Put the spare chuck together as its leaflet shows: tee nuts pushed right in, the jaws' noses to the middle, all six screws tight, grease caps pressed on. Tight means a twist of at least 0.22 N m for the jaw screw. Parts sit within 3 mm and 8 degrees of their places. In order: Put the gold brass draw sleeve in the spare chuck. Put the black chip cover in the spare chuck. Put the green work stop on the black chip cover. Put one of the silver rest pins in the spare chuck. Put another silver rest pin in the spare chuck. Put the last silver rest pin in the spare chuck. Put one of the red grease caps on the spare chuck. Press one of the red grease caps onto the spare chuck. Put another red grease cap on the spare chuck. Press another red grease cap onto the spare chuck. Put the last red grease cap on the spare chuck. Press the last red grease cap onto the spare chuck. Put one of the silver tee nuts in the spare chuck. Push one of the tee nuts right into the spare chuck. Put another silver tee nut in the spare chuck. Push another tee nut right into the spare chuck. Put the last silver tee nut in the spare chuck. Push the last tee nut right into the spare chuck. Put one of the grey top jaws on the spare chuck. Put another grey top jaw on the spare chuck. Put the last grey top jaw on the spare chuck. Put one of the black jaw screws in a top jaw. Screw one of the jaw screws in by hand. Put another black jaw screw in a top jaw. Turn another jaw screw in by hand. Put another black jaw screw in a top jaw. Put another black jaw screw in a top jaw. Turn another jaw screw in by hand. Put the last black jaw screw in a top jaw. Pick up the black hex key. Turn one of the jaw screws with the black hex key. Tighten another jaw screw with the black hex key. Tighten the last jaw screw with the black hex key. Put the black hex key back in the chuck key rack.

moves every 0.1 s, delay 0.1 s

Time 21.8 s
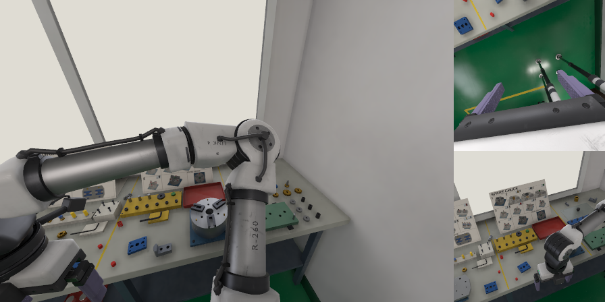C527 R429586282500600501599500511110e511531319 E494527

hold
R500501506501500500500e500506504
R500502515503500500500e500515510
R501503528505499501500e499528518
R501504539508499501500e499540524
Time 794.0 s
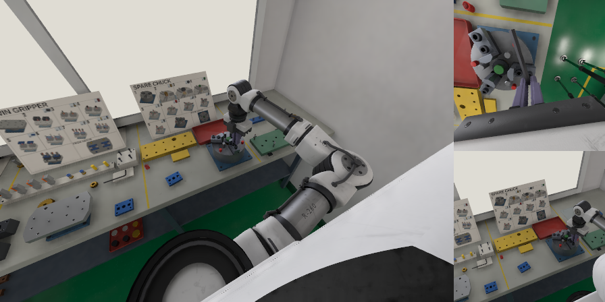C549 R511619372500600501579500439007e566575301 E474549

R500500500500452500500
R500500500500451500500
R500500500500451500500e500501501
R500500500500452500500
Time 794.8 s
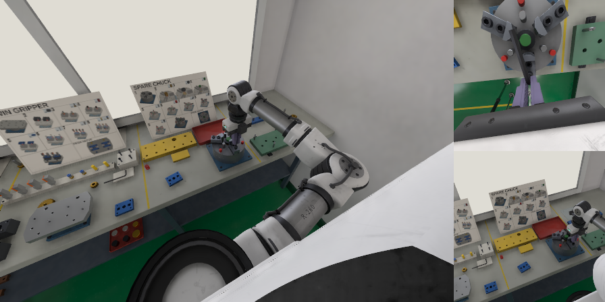C549 R510620372499600500574500568007e565576301 E474549

R500500500500451500500e500501500
R500501500501451500500
R500500500501451500500e500499499
R500500500500451500500
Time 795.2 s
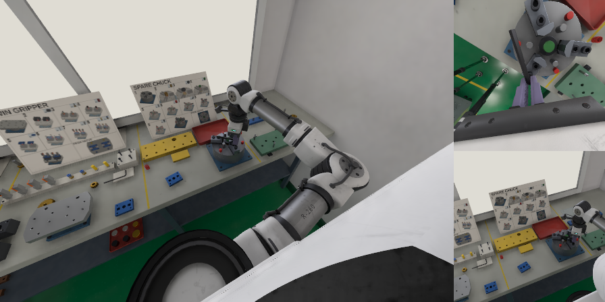C549 R509620371499600500512500599007e565577301 E474549

R500500500500451500500
R500500500500451500500e500500500
R500499500500451500500
R500499500500453500500
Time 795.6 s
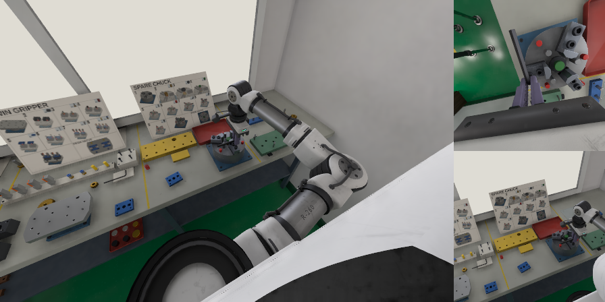C549 R510620371499600499444500583007e565577302 E474549

R500500500500461500500e500500500
R500501501500472500500
R500500500500485500500
R500500500500494500500
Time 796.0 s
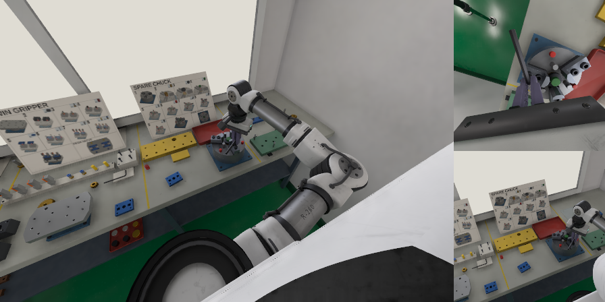C549 R510620371500600499411500545007e565577302 E474549

hold
hold
R500502500500498500500
R500503499500495500500
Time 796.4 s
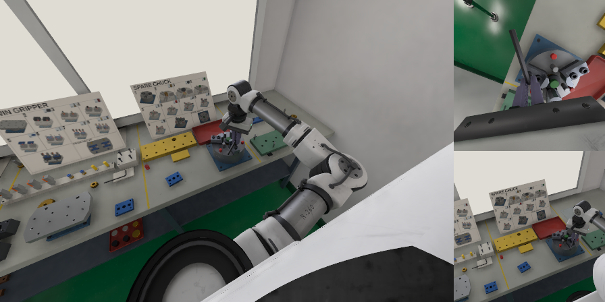C549 R510620371500600499409500542007e565577302 E474549

R500504499500493500500
R500504500500493500500
hold
R500501500500498500500
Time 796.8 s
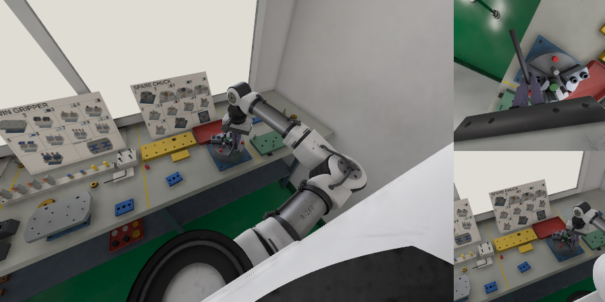C549 R510621371500600499406500534007e565578302 E474549

hold
hold
R500500500500499500500
hold
